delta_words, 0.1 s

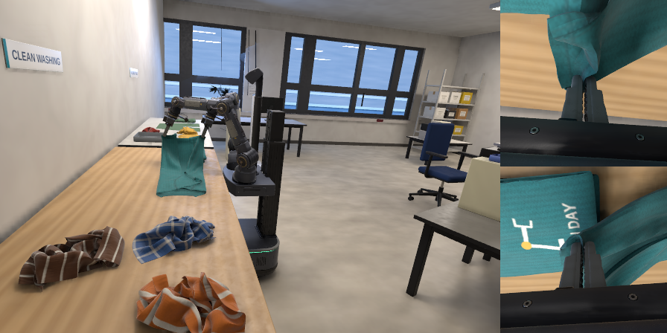R -287 333 1819, -33 94 -6, 20 1 -98, 2. L -526 334 1775, -38 92 -6, 20 2 -98, 2. Base. Camera 1318, 2 28 96, 100 -7 0

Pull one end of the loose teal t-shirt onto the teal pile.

R left 5 up 10 away 35 tipaway 2 close 2 L left 9 up 12 away 32 tipaway 2 tipleft 2 close 2 B500500500
